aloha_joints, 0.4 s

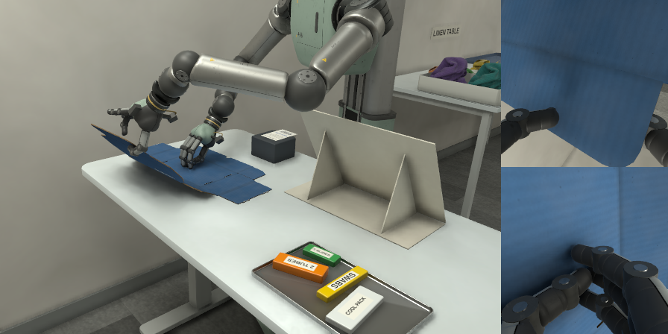R joints 26 40 -67 110 -9 -54 64, 522 -71 767, 62 25 -74, 69 28 67, 0, tips 0 -2 143, 23 -2 145, 0 9 150, -23 -2 145. L joints 58 33 -51 79 -59 -25 37, 733 130 933, 52 -38 -76, -16 84 -53, 41, tips 0 31 129, 23 -99 132, 0 -28 130, -23 -101 131. Torso joints 745. Base. Camera 822 1363 1361, -32 -87 -38, -94 34 2
[1.004, 0.580, -0.889, 1.387, -1.024, -0.439, 0.645, 0.32, 0.000, 0.031, 0.129, 0.023, -0.099, 0.132, 0.000, -0.028, 0.130, -0.023, -0.101, 0.131, 0.452, 0.704, -1.175, 1.925, -0.152, -0.935, 1.119, 0.00, 0.000, -0.002, 0.143, 0.023, -0.002, 0.145, 0.000, 0.009, 0.150, -0.023, -0.002, 0.145, 0.745, 0.000, 0.000, 0.000]

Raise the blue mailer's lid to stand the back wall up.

[1.032, 0.603, -0.887, 1.491, -1.101, -0.461, 0.762, 0.31, 0.000, 0.029, 0.128, 0.023, -0.103, 0.128, 0.000, -0.028, 0.131, -0.023, -0.103, 0.128, 0.452, 0.699, -1.180, 1.909, -0.150, -0.929, 1.116, 0.00, 0.000, -0.002, 0.143, 0.023, -0.002, 0.146, 0.000, -0.002, 0.146, -0.023, -0.001, 0.146, 0.746, 0.000, 0.000, 0.000]
